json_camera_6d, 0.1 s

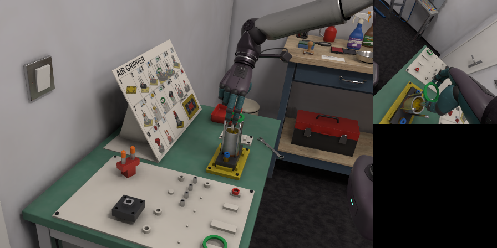R 134 -27 986, -15 86 48, -34 41 -85, 46, tips 15 15 125, 24 77 125, 6 76 125, -10 42 56, -22 42 51. Base. Camera 588, 6 -89 -46
{"arm": {"position": [0.134, -0.027, 0.986], "rotation": [0.930, 0.291, -0.226, -0.335, 0.413, -0.847], "gripper": 0.046, "thumb": [0.015, 0.015, 0.125], "index": [0.024, 0.077, 0.125], "middle": [0.006, 0.076, 0.125], "ring": [-0.010, 0.042, 0.056], "little": [-0.022, 0.042, 0.051]}, "base": [0.000, 0.000, 0.000]}

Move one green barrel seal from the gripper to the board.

{"arm": {"position": [0.123, 0.010, 0.932], "rotation": [0.930, 0.287, -0.228, -0.334, 0.406, -0.851], "gripper": 0.031, "thumb": [0.016, 0.026, 0.124], "index": [0.023, 0.071, 0.125], "middle": [0.006, 0.071, 0.124], "ring": [-0.011, 0.042, 0.056], "little": [-0.021, 0.042, 0.051]}, "base": [0.000, 0.000, 0.000]}
